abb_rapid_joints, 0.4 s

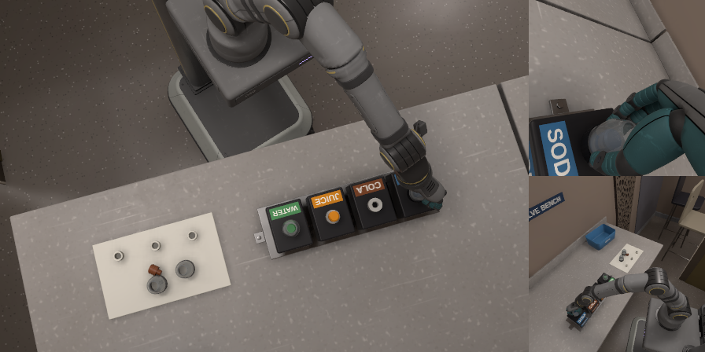R joints -11 28 1 96 13 20 -18, 574 136 86, -1 1 -100, 95 32 -1, 29, tips 13 18 104, 18 60 105, 3 61 105. Torso joints 537. Base. Camera 484 -203 1094, -11 8 -99, 54 84 0
MoveAbsJ [-10.8,28.3,1.1,96.1,12.8,19.9,-17.7], vmax, fine, tool0;
g_MoveTo 29.5;
Set_thumb [13.3,18.4,104.4];
Set_index [17.9,60.0,105.3];
Set_middle [2.8,61.0,105.0];
Set_torso [536.8];
Set_base [0.0,0.0,0.0];

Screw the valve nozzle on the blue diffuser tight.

MoveAbsJ [-56.1,41.1,-46.6,90.4,2.3,32.9,48.0], vmax, fine, tool0;
g_MoveTo 14.7;
Set_thumb [13.8,33.4,100.9];
Set_index [17.7,49.9,103.3];
Set_middle [3.2,53.8,103.0];
Set_torso [538.0];
Set_base [-0.2,-0.2,0.0];
